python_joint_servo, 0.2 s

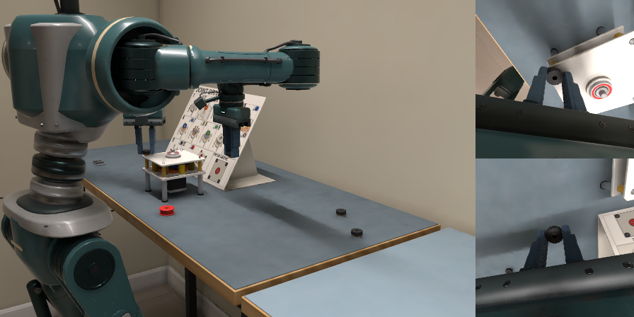R joints 89 31 -95 109 -93 85 -92, 408 -83 147, 0 0 -100, 18 98 0, 23. L joints 55 51 -65 134 72 -101 -61, 314 174 125, 1 -2 -100, 67 -74 2, 24. Torso joints 474. Base. Camera -480 -1050 455, 67 71 -24, 73 -69 0
right.servo_j([1.558, 0.540, -1.664, 1.898, -1.616, 1.478, -1.605])
right.gripper.move(0.023)
left.servo_j([0.961, 0.897, -1.138, 2.347, 1.258, -1.760, -1.067])
left.gripper.move(0.024)
torso.move(0.474)
base.move(0.000, 0.000, 0.000)

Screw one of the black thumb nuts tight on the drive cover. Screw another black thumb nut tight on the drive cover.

right.gripper.move(0.012)
left.servo_j([0.988, 0.903, -1.166, 2.342, 1.272, -1.743, -1.405])
left.gripper.move(0.021)
